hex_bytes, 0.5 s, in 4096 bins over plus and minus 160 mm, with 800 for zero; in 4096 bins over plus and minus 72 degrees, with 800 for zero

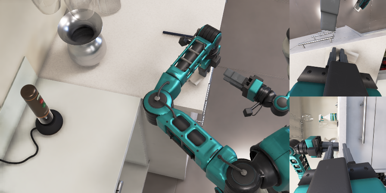R 220 1252 726, -79 1 61, 12 98 14, 32. L 137 1245 744, 0 100 0, -61 0 -79, 14. Camera 2168, -6 89 46, 100 6 0

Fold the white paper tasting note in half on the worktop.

8458327FD8037FE90CA86800800800800800800DB2
